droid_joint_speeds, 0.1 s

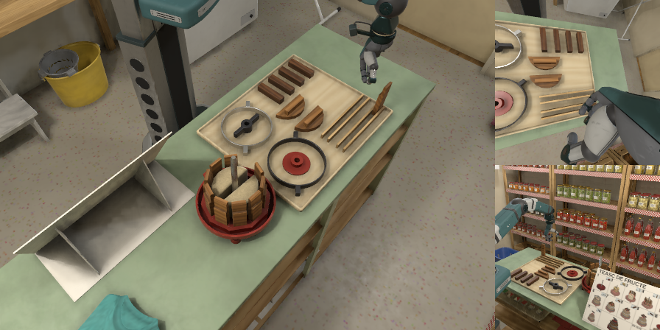R joints 8 58 52 66 -119, 719 -132 226, 26 -57 -78, -24 74 -63, 25, tips 16 19 106, 16 75 108, 6 44 74. Torso joints 697. Base. Camera 720 -993 992, -22 52 -83, 92 39 0

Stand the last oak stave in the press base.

[-0.23, 0.11, -0.14, 0.03, -1.08, 0.74, 0.000, 0.000, 0.000, 0.000, 0.000, 0.000, 0.000, 0.000, 0.000, 0.000, 0.000, 0.000, 0.00]
